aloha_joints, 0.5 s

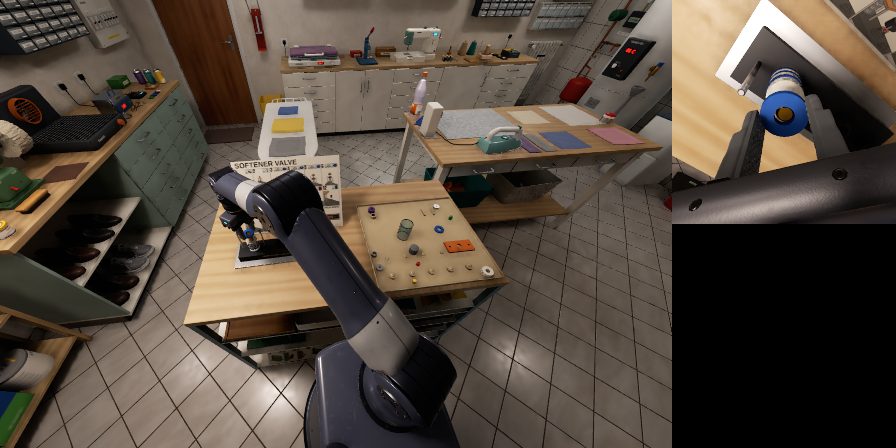R joints -37 61 45 1 72 -18, 561 380 140, 2 3 -100, 82 -58 0, 38. Torso joints 591. Base. Head -8 49. Camera 19 143 754, 65 -10 -75, -15 -99 0
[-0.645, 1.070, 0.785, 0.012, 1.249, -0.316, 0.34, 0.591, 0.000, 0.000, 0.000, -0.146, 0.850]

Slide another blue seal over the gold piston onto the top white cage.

[-0.645, 1.089, 0.795, 0.013, 1.222, -0.317, 0.25, 0.591, 0.000, 0.000, 0.000, -0.148, 0.850]
